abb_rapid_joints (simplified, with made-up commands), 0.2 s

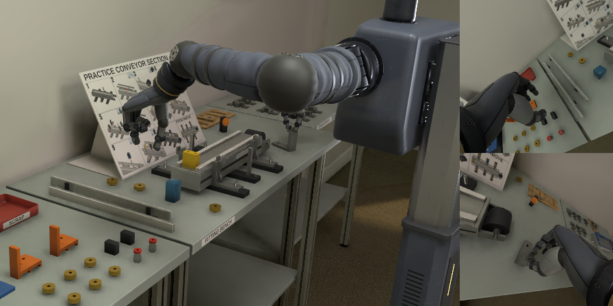R joints 61 74 -83 125 34 -65 78, 471 -318 79, -1 0 -100, 97 -23 -1, 9, tips 15 28 124, 16 61 126, 6 44 73, -10 40 64, -21 40 58. L joints 66 108 -68 132 73 -54 39, 389 430 221, 0 0 -100, -99 -11 0, 22, tips 15 -21 124, 15 -72 125, 6 -44 74, -10 -40 66, -22 -39 60. Torso joints 751. Base. Camera -524 1428 684, 54 -77 -33, -80 -59 7
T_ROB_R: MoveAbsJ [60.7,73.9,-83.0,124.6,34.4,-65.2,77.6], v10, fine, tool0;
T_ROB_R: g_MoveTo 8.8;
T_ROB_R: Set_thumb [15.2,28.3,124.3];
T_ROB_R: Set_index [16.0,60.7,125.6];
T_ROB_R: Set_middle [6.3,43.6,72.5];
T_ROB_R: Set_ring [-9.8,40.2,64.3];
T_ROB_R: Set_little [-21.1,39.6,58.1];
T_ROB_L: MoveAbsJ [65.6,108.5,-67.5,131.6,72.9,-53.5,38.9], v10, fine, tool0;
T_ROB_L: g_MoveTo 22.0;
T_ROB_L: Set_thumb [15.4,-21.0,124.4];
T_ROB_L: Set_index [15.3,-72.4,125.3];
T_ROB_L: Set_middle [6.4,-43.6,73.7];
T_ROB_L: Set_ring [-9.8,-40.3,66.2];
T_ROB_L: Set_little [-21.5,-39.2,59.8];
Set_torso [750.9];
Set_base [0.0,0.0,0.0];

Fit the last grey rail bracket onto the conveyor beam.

T_ROB_R: g_MoveTo 0.0;
T_ROB_R: Set_thumb [16.0,43.1,119.6];
T_ROB_R: Set_index [17.5,47.2,120.8];
T_ROB_R: Set_middle [6.3,43.6,69.7];
T_ROB_R: Set_ring [-9.8,40.2,61.4];
T_ROB_R: Set_little [-20.1,39.5,55.7];
T_ROB_L: g_MoveTo 21.7;
T_ROB_L: Set_thumb [15.6,-21.1,124.4];
T_ROB_L: Set_index [15.3,-72.8,125.2];
T_ROB_L: Set_middle [6.4,-43.4,73.4];
T_ROB_L: Set_ring [-9.8,-40.4,66.3];
T_ROB_L: Set_little [-20.9,-39.2,59.1];
Set_base [-0.2,0.0,0.0];
